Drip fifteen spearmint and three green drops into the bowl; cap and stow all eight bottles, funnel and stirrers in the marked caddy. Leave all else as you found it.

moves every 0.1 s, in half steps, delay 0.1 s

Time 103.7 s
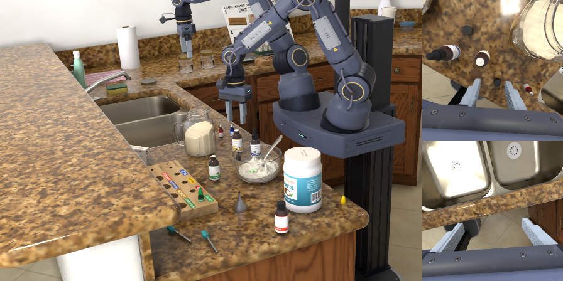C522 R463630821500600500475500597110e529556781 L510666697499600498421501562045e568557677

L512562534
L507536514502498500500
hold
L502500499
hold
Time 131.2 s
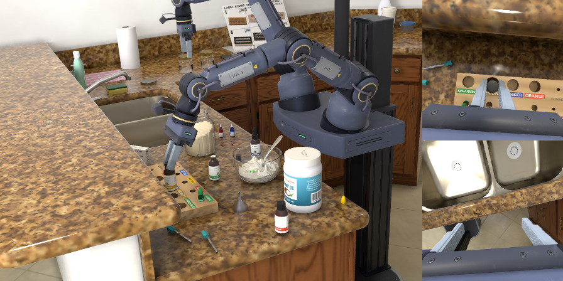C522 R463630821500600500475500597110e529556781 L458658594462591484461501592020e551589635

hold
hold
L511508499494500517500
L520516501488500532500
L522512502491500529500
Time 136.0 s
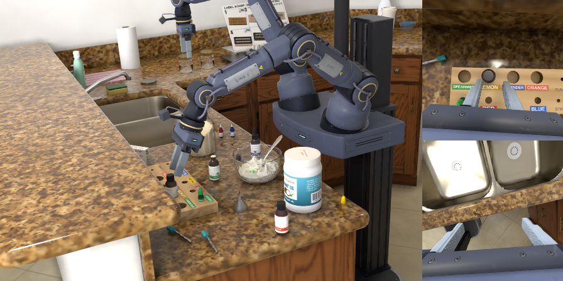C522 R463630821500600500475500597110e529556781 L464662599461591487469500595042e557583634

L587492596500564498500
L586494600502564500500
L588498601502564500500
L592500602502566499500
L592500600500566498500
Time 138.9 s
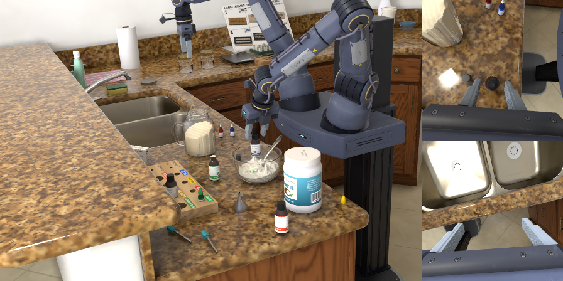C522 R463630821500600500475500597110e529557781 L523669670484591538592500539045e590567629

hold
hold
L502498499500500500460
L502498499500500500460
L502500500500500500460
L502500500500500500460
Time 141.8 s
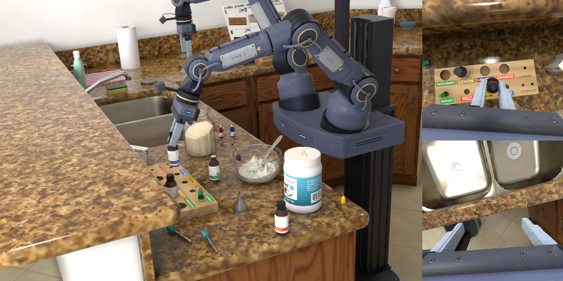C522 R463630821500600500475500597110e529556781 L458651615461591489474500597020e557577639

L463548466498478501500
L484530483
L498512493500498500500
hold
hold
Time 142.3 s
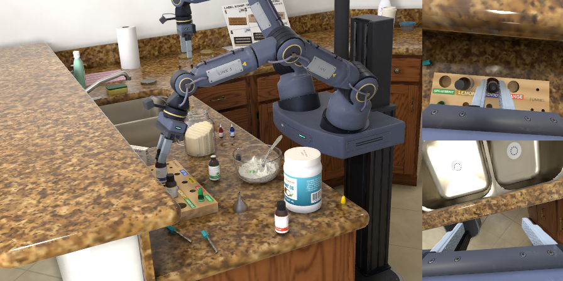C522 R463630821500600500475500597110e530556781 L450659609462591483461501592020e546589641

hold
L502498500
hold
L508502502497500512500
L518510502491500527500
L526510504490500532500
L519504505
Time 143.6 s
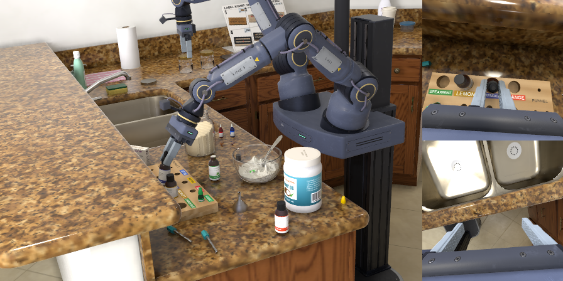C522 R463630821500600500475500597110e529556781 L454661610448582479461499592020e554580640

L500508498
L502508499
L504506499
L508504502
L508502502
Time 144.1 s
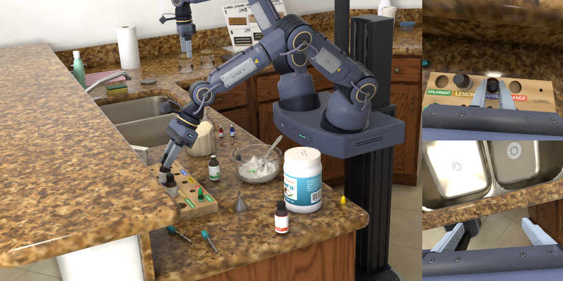C522 R463630821500600500475500597110e529556781 L454663609448582479461499592020e553581640

L507500504
L504502501500500498500
L500502500501500494500
L496502499505500489500
L495500497505500487500
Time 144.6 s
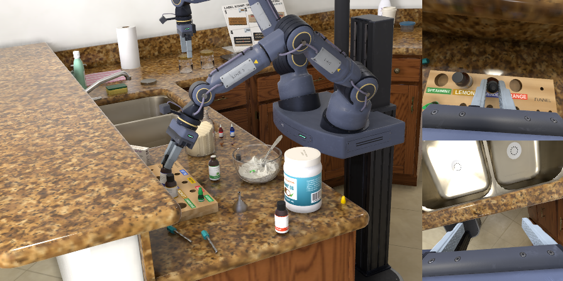C522 R463630821500600500475500597110e529556781 L454664610450584479461500592020e553581640

L497500497505500489500
L496502499504500491500
L494502499504500491500
L495504497504500491500
L497506497502500492500
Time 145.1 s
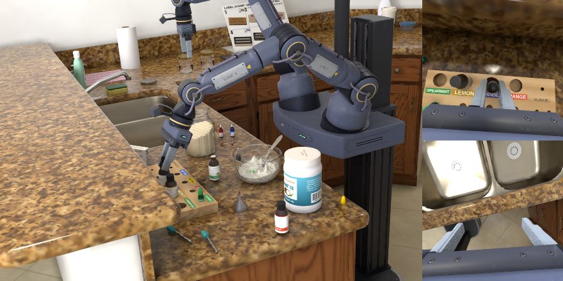C522 R463630821500600500475500597110e529556781 L452665609459590483461499592020e549587639

L499506498501500496500
L500504498
L502502499
hold
hold
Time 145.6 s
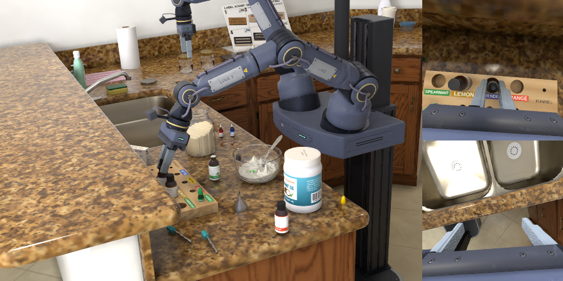C522 R463630821500600500475500597110e529556781 L451667609461591484461500592020e546590639

hold
L502498499500500500518
hold
hold
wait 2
L504498501
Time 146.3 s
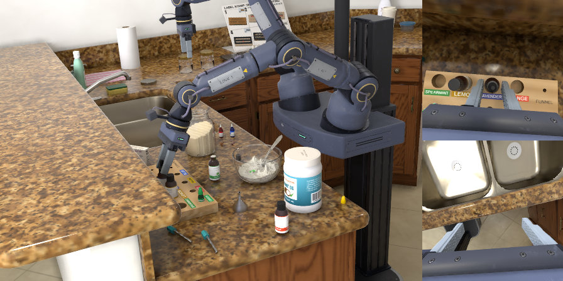C522 R463630821500600500475500597110e529556781 L451667609462591484461500592038e546591639

hold
hold
L536470487500506500506
L571444473500510500500
L593448449500516500500
L599476436500522500500e583470442
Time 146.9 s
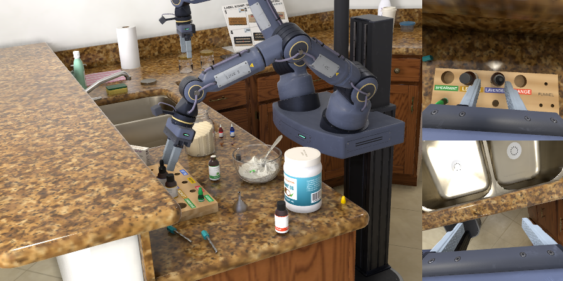C522 R463630821500600500475500597110e529556781 L458661606461591485464500593044e553584637

L597496427500526500500
L598500424500526500500
L597498427500524498500
L596494429500524498500
L596494429500526500500
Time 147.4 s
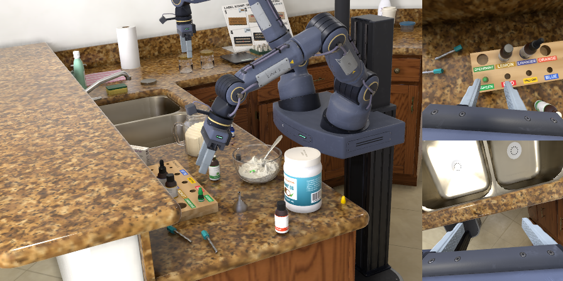C522 R464630821500600500475500597110e529557781 L483658588459591493485500599044e574579623

L595496427500526500500
L596496423500526500500
L595496425500524500500
L599498426500524500500
L596498431500524500500
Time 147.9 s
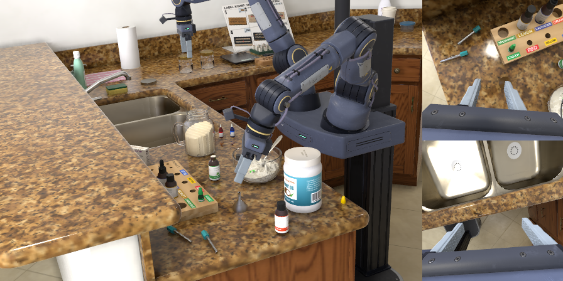C522 R464630821500600500475500597110e529556781 L508657568459591503508500600044e591582614

L593500433500524500500
L589506434500522500500
L565518448500516500500
L542526463500510500500
L519518482
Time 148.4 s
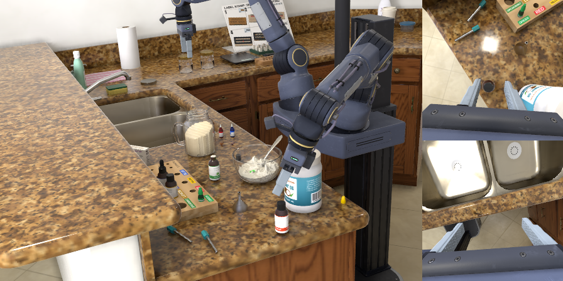C522 R464630821500600500475500597110e529557781 L530659551460591511527500596044e599590607

L507506496
hold
hold
hold
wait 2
L501498504
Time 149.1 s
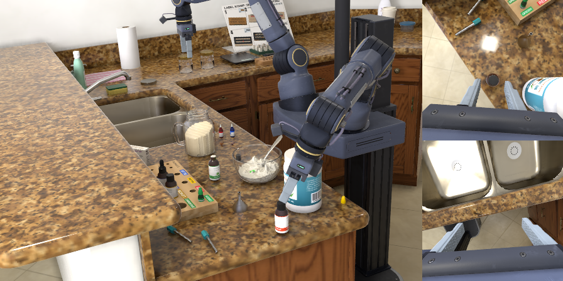C522 R464630821500600500475500597110e529556781 L532661548460591512529500596044e599593605

hold
hold
hold
L497516503
L491532504
L488540505
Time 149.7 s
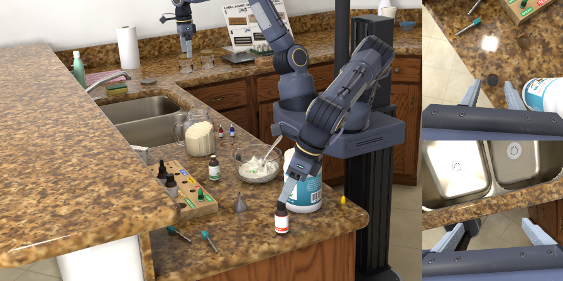C522 R464630821500600500475500597110e529556781 L532662549460591512529500596044e599593605

L486534505
L493522504
hold
hold
hold
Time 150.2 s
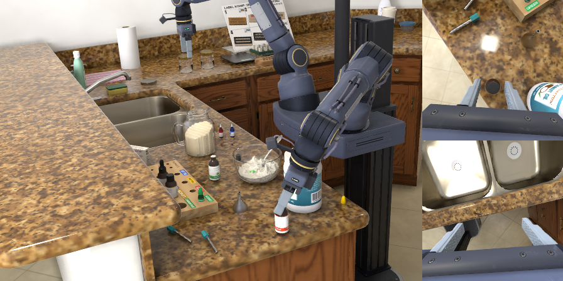C522 R464630821500600500475500597110e529556781 L529670549460591512529500596044e598596604

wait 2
L501498502500502500460
L501498502500502500460
L501498502500500500460
hold
L501498502500500500460
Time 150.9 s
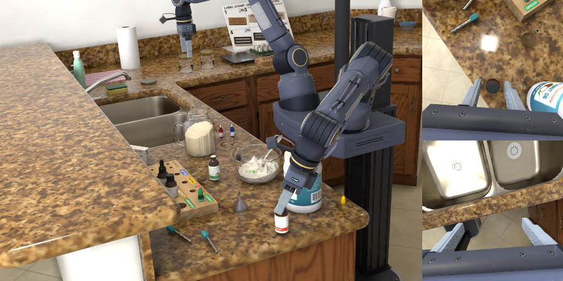C522 R464630821500600500475500597110e529556781 L529670549460591512529500596035e597596604

L502498500500500500472
hold
hold
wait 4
L500444502
L500392502
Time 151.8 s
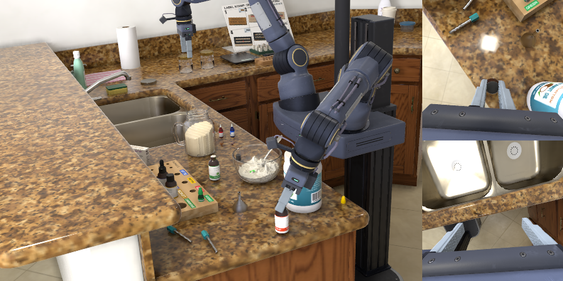C522 R464630821500600500475500597110e529556781 L530670549460591512529500596020e597597604

L501366504
L498370508500498500500
L478386523500494500500
L454410544500488500500
L430446567500484500500
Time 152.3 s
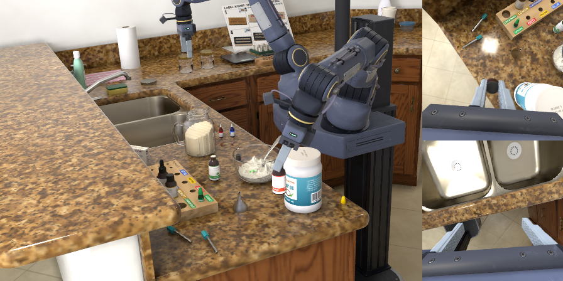C522 R464630821500600500475500597110e529556781 L528640551460591511527500596020e595587609

L416476580500484502500e488460532
L408494586500486502500e481470528
L409498584500486500500e471478526
L407498584500484500500
L407498582500484502500
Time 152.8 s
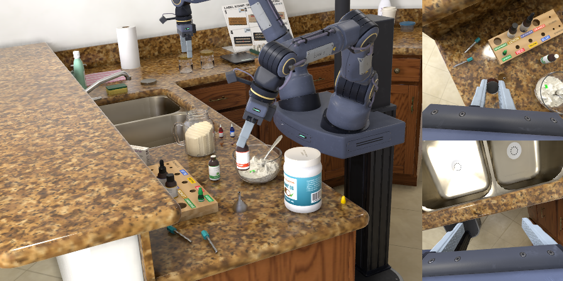C522 R464630821500600500475500597110e529556781 L505633571459591505514500599020e590577618

L404498585500484502500
L405500583500486500500
L404500587500486500500
L409500584500484500500
L409498582500484502500
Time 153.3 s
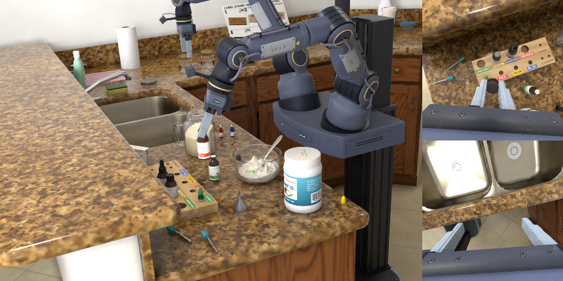C522 R463630821500600500475500597110e529556781 L480634593459591500500500600020e576575625

L407498584500484502500
L410498580500484500500
L411502583500484500500
L413518583500486502500
L421538575500486502500
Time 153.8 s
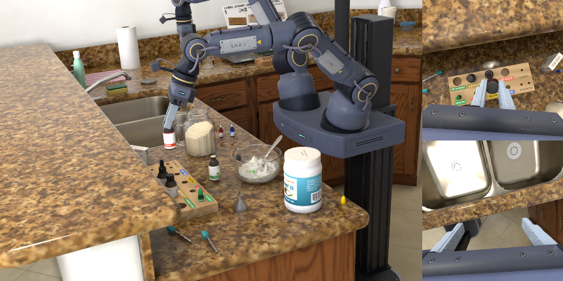C522 R463630821500600500475500597110e529556781 L456634614460591494485500599020e556580638

L448570549500490502500
L477592519500494502500
L498592500
L503576497
L505542497
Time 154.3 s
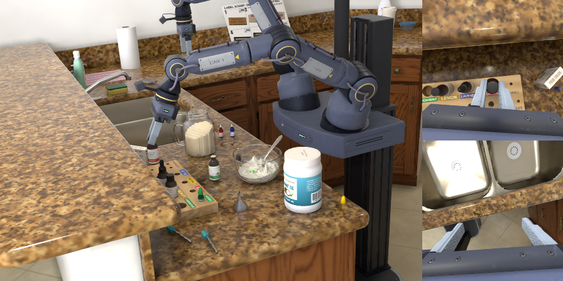C522 R463630821500600500475500597110e529556781 L443653625459591490477501597020e544589644

hold
hold
hold
hold
hold
L502498499
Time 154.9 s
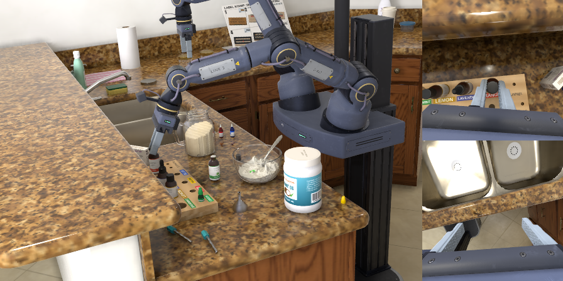C522 R463630821500600500475500597110e529556781 L443658625459591490477501597020e544590643

L503498497
hold
L504498499
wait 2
L504500499500500502500
L513508497496500516500
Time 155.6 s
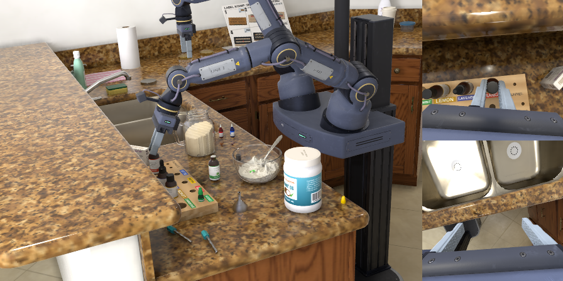C522 R463630821500600500475500597110e529556781 L444658625459591490477501597020e544590643

L524516496492500531500
L525512498495500528500
L516504502499500514500
hold
hold
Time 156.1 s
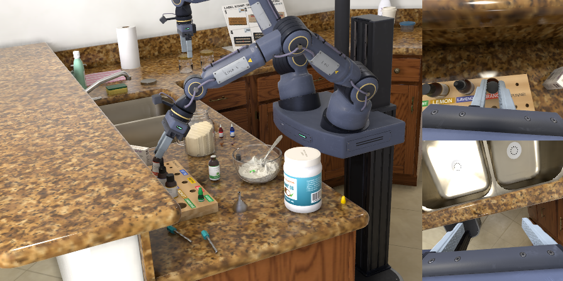C522 R464630821500600500475500597110e529556781 L447661624445582487477500597020e552582641

hold
hold
L502502499
L502506499
L502508499
L504508501
